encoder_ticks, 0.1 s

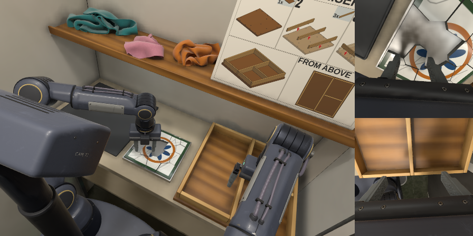R joints 1 -14 -2 86 -21 105 -9, 279 -362 173, 0 0 -100, 0 -100 0, 110. L joints -1 26 52 98 -33 84 91, 356 26 36, 1 0 -100, 47 -88 0, 54. Torso joints 305. Base. Camera -87 -225 717, 68 21 -70, 41 -91 12
2062,1893,2023,3030,1806,3243,1942,110,2035,2348,2644,3169,1675,3001,3080,54,305,0,0,2048

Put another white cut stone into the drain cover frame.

2062,1893,2023,3030,1806,3243,1942,110,2076,2312,2656,3175,1694,3012,3017,54,305,0,0,2048
